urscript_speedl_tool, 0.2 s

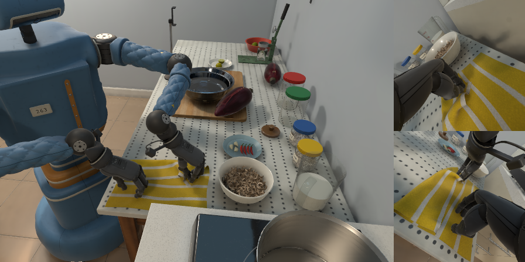R -189 630 523, 0 100 0, 100 0 -4, 29, tips 17 24 124, 26 70 125, 6 69 124, -15 70 121. L -3 630 565, 0 100 0, -98 0 20, 0, tips 15 -44 122, 24 -50 125, 6 -49 124, -13 -48 121. Camera 647, 2 61 79, 100 -3 0

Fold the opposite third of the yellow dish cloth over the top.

speedl(in_tool([0.000, 0.000, 0.000, 0.00, 0.00, 0.00]), a=5) # right
rq_move(178) # right
set_thumb([0.000, 0.000, 0.000]) # right
set_index([0.000, 0.000, -0.005]) # right
set_middle([0.000, -0.001, 0.005]) # right
set_ring([0.000, 0.000, 0.000]) # right
speedl(in_tool([0.001, -0.034, 0.005, -0.01, -0.04, -0.35]), a=5) # left
rq_move(255) # left
set_thumb([0.000, 0.000, 0.000]) # left
set_index([0.000, 0.000, 0.000]) # left
set_middle([0.000, 0.000, 0.000]) # left
set_ring([0.000, 0.000, 0.000]) # left
